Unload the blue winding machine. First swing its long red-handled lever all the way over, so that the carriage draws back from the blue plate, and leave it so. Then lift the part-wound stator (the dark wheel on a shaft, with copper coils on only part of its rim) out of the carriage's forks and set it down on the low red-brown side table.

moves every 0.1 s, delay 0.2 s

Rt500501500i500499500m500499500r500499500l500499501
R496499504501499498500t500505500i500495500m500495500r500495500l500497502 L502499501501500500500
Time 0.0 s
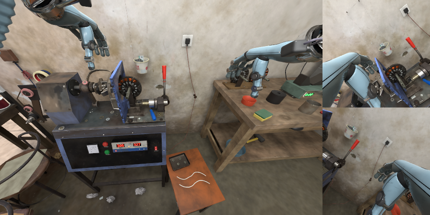C540 R573549338500600500492500600108t516523626i525655627m507655627r489656622l472656603e628531253 L452532350500600500508500400108t516477626i525345627m506345627r489344622l472344603e404537289

R493498510502497496500i500495500e496486506 L504499502502501500500e499497499
R490496514502496495500t500505500i500495500m500495500r500495500l500498502e495508526 L505499503503501500500e498494497
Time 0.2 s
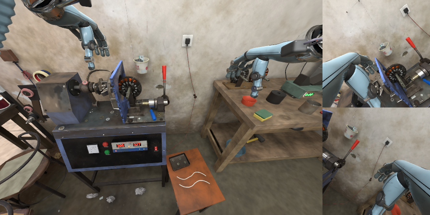C540 R572549339501600501491500600108t516525626i525653627m507653627r489654622l472654604e628529253 L453532351500600501508501400108t516477626i525345627m506345627r489344622l472344603e404537289

R486496516503496494500t500504502i500496500m500496500r500496500l500497501e494517536 L506499503503501500500e496494497
R479497523504494491500t500504501i500497501m500498501e488514544 L509497505504501500500e497493497
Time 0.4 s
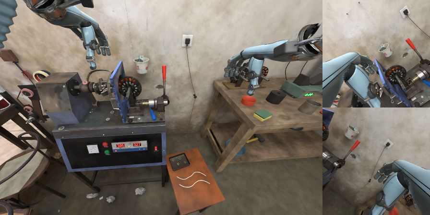C540 R571548341504600502490499599106t516527626i525650627m507651627r489651622l472653605e628527254 L454532351500600502507502400108t516477626i525345627m506345627r489344622l472344603e404537289

R472495530505491487500t500500501i500498500m500498500 L510496506505501500500e499491498
R467493534506489486500t500501501 L510497506506501500500e500493499
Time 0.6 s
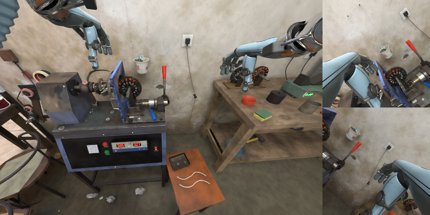C540 R567548347511599505485497599101t516530628i525647628m506648627r489648622l472650607e624533267 L456531353499600506507506400108t516477626i525345627m506345627r489344622l472344603e403535288

R467494534506489486500 L510498507506502500500
R469494535506490485500 L511497507506502500500
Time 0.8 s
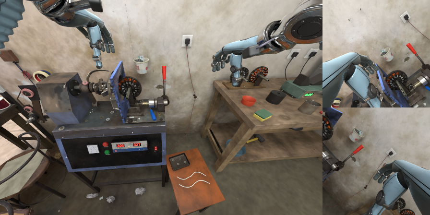C540 R560546354521597510476495597100t516530628i525646628m506647627r489648622l472650606e619535279 L458531354499600510506510401108t516477626i525345627m506345627r489344622l472344603e403533287

R470493536507490485500 L512496506506502499500
R470494535507489486500 L511497506506501499500
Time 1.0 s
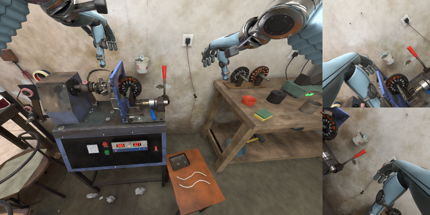C540 R555545360529595514470495595099t516531629i525646627m506647627r489648622l472650606e616536284 L460530356499599513505513401108t516477626i525345627m506345627r489344622l472344603e404533287

R470495534507489486500 L511497506506501500500
R470496534507490486500 L512497506506502500500
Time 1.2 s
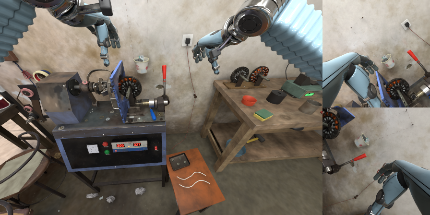C540 R549543368538590521462495592099t516531629i525646627m506647627r489648622l472650606e608536293 L462529357500598517504517402108t516477626i525345627m506345627r489344622l472344603e405533289

R472496534507490486500 L512497506506502500500
R472495534507489486500 L511497507506501500500
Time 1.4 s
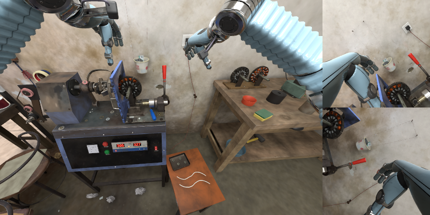C540 R541541378548583529453496588099t516531629i525646627m506647627r489648622l472650606e598535302 L466528359500597523503523403108t516477626i525345627m506345627r489344622l472344603e406534290

R473495534507489486500 L511497507506501500500
R473496535507489486500 L512498507506502500500
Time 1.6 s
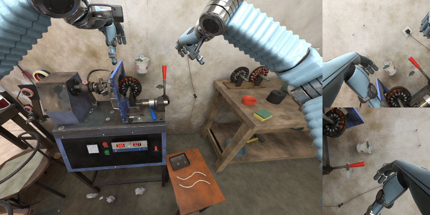C540 R537540384552578535448497585098t516531629i525646627m506647627r489648622l472650606e595535304 L468528361500596526502526404108t516477626i525345627m506345627r489344622l472344603e407535291

R473496535507489487500 L511499507505502500500
R473495535506489487500 L507499505503501500500
